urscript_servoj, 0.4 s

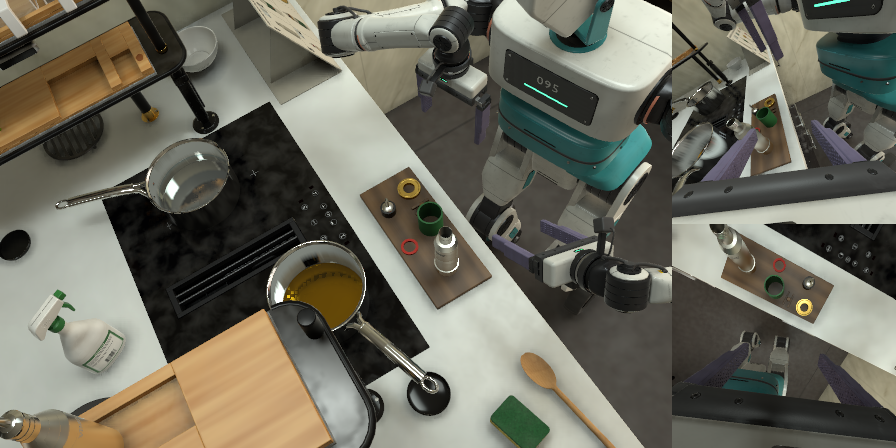R joints 101 32 -58 124 -59 115 -79, 279 -127 217, 0 0 -100, 0 -100 0, 128. L joints 87 66 -78 108 -39 72 -86, 385 128 174, -17 -81 -56, -87 39 -30, 100. Torso joints 355. Base. Camera 885 374 1281, -23 -43 -87, -68 71 -17
servoj([1.7626, 0.5652, -1.0047, 2.1581, -1.0215, 2.0047, -1.3795]) # right
rq_move(0) # right
servoj([1.5107, 1.1576, -1.3612, 1.8791, -0.6892, 1.2486, -1.5004]) # left
rq_move(56) # left
set_torso([0.355])
set_base([0.000, 0.000, 0.0000])

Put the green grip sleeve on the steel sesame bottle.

servoj([1.8261, 0.5754, -1.2898, 2.0393, -1.1738, 1.8379, -1.6546]) # right
servoj([1.3589, 1.1903, -1.3860, 1.8534, -0.5645, 1.0422, -1.5315]) # left
set_base([0.000, 0.000, 0.0003])
